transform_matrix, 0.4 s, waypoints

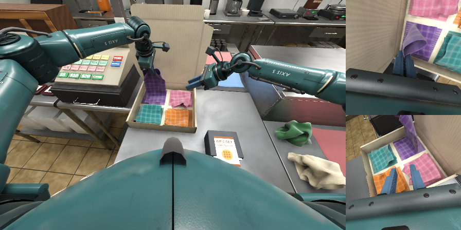R 536 -77 171, 28 73 -62, 94 -35 0, 30. L 641 106 172, 35 -5 -94, -93 14 -35, 3. Base. Head 0 52. Camera 104 0 497, 62 0 -79, 0 -100 0
right matrix: 0.217 0.936 0.276 0.536 0.584 -0.351 0.732 -0.077 0.783 0.002 -0.623 0.171; gripper: 0.030
left matrix: -0.143 -0.927 0.348 0.641 -0.990 0.135 -0.046 0.106 -0.004 -0.351 -0.937 0.172; gripper: 0.003
base: 0.000 0.000 0.000
head: 0.001 0.908

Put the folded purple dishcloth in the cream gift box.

right matrix: 0.217 0.936 0.276 0.536 0.583 -0.351 0.732 -0.077 0.783 0.002 -0.622 0.171
left matrix: -0.092 -0.891 0.444 0.667 -0.996 0.084 -0.039 0.102 -0.002 -0.445 -0.895 0.122; gripper: 0.000
head: -0.002 0.906
